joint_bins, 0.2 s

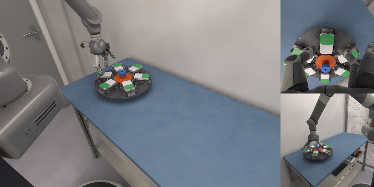R joints -19 49 -24 100 20 42 -33, 630 6 129, 3 0 -100, 100 0 3, 70, tips 0 -48 176, 30 123 158, 0 45 178, -30 125 156. Torso joints 941. Base. Camera -147 -376 556, 78 16 -61, 17 -98 -5

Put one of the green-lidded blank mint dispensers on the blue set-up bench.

131 135 133 127 133 120 128 102 128 132 128 128 128 128 128 124 128 128 128 128 128 128 128 128
